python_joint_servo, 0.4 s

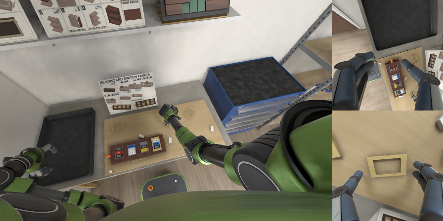R joints -13 15 58 -42 -63 -96, 564 -178 53, -1 0 -100, -57 82 1, 112, tips 0 -66 145, 12 64 146, -12 64 146. L joints 59 -6 139 45 -102 121, 336 464 380, 20 14 -97, 93 -33 14, 59, tips 0 39 145, 12 -38 147, -12 -38 146. Torso joints 840. Base. Head -14 59. Camera 99 -15 1010, 50 -12 -86, -24 -97 0
right.servo_j([-0.222, 0.271, 1.012, -0.725, -1.105, -1.681])
right.gripper.move(0.112)
right.move_thumb(0.000, -0.066, 0.145)
right.move_index(0.012, 0.064, 0.146)
right.move_middle(-0.012, 0.064, 0.146)
left.servo_j([1.023, -0.113, 2.423, 0.792, -1.782, 2.111])
left.gripper.move(0.059)
left.move_thumb(0.000, 0.039, 0.145)
left.move_index(0.012, -0.038, 0.147)
left.move_middle(-0.012, -0.038, 0.146)
torso.move(0.840)
base.move(0.000, 0.000, 0.000)
head.move(-0.243, 1.029)

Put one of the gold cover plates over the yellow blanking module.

right.servo_j([-0.228, 0.287, 0.953, -0.747, -1.079, -1.630])
right.move_thumb(0.000, -0.065, 0.145)
left.move_thumb(0.000, 0.039, 0.146)
left.move_middle(-0.012, -0.038, 0.147)
head.move(-0.240, 1.029)
